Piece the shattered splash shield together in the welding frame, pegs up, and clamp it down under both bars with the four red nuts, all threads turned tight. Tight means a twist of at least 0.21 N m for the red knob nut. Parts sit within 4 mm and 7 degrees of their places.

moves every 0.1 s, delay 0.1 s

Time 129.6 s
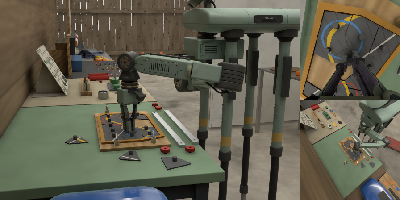C513 R481600567500600500419500442012e567549542

hold
hold
hold
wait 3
R500492500
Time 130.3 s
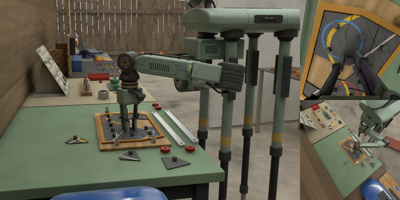C513 R481600567500600500419500442026e567549542

R499485500e498489502
R496482499
R490483498500499500500
R475490494500498500500
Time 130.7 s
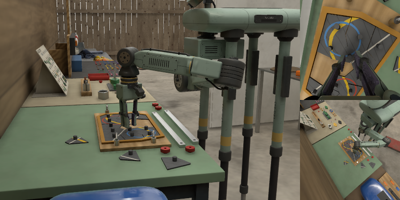C513 R480594567500600500419500442026e566545542

R460497490500498500500e462494494
R447500487500497500500e450493495
R440500486500497500500e444495497
R438500485500497500500e443498500
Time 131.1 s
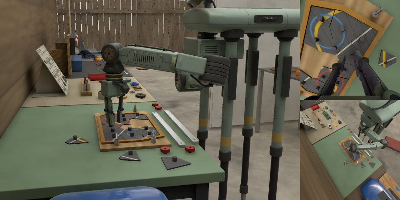C513 R464592563500600500421500439026e551542540

R439501485499496501500e445499504
R444501486499496501500e450500507
R453500489e459501508
R469500493499499501500e474501506
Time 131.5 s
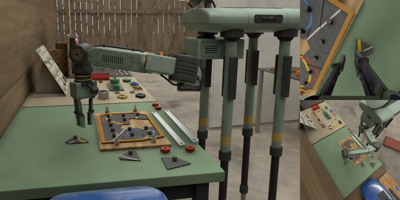C513 R438592557501600501424501435026e526542541

R484500496
hold
R499500499
hold
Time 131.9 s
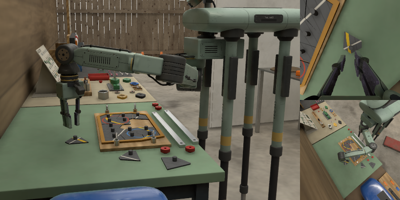C513 R429592555501600500425501434026e518542543

hold
R503507496
R506514492
R508519491
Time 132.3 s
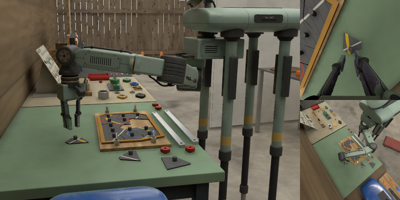C513 R430594553500600500425500434026e519543543

R507520492
R504518495e506508497
R501514498e503503499
R500508500e502503499
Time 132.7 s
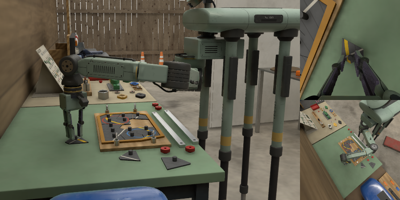C513 R433602551500600500425500434026e522547541

Re501500500
R500501500
hold
R500501500500499500490
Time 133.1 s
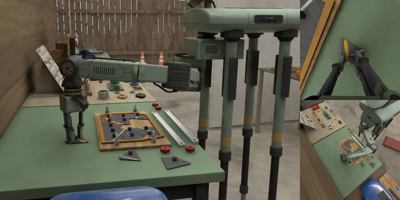C513 R432603551500600500425500434026e522547541

R500501500500499500490
R500501500500500500490
R500501500500500500480
hold
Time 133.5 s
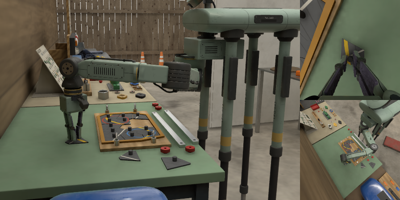C513 R432603551500600500425500434014e522547541

hold
hold
hold
R500499500
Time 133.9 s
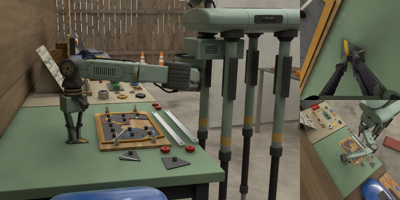C513 R433603551500600500425500433011e522548541

R500491500
R501482501
R505475504
R512473509500499500500
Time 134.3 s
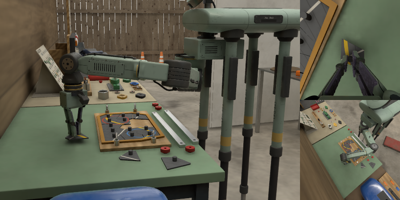C513 R433598551500600500425500433011e522546541

R525481518500498500500e521486499
R537493527500497500500e531490497
R544498532501496499500e536493497
R547500534501495499500
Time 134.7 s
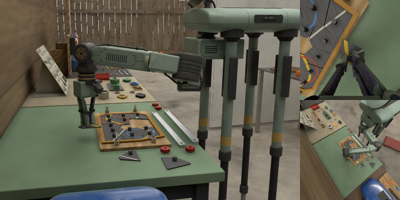C513 R445591560499600499428498431011e531541541

R548500535501495499500
R549500536501496499500e535495502
R546500534501496499500e533495503
R541501530501496499500e528497504
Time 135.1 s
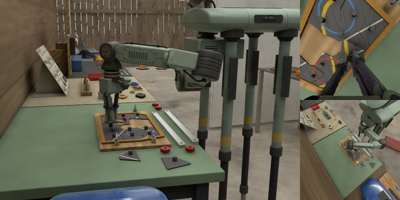C513 R466591575499600499433498426011e548539541

R530503523501497499500e520499503
R517504513e511501501
R508507506501499499500e504504499
R503510502e501504499
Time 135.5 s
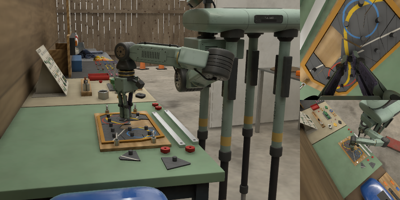C513 R478592584500600499436499424011e557538542

hold
hold
R500500500
hold
hold
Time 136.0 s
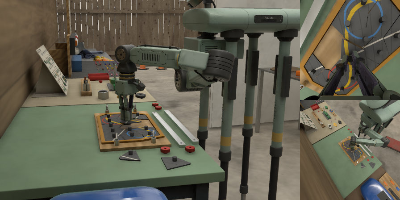C513 R478594584500600500436500423011e557539542

hold
R500503500
R499506500
R499508500
R500509499
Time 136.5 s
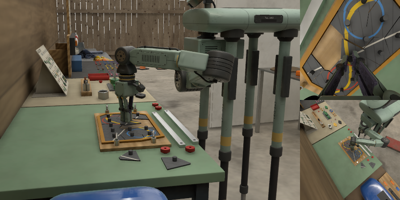C513 R478596584500600500436500423011e557540542

R500508499
R500506500
R500504500
hold
